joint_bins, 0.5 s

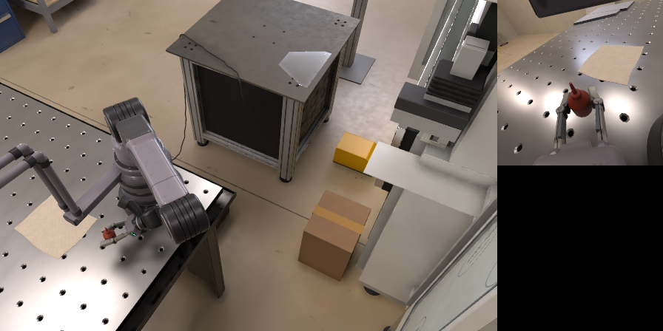R joints 30 81 145 -93 59 50, 13 -204 72, -71 -58 -39, -64 77 1, 29. Camera 631 -466 1043, -32 54 -78, 87 49 -1

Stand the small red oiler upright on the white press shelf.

33 85 130 179 107 83 0
